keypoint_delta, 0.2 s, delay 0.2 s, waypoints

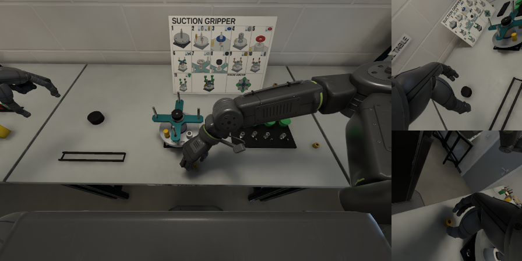R 0 455 165, 0 100 0, -87 0 -50, 33, tips 12 16 104, 20 62 106, 5 62 105, -8 34 56, -18 33 50. L -398 272 259, 0 100 0, -42 0 -91, 64, tips 12 -1 105, 20 -78 105, 5 -78 105, -9 -34 56, -18 -33 50. Base. Head 0 57. Camera 493, 0 84 54, 100 0 0

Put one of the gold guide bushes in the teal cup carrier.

R500525500505500501496500498t500500500i500499500m500500500r500500500l500500501 L500500500498500497501501505t500500500i500500500m500500500r500500500l500500500 B500500500 E498499
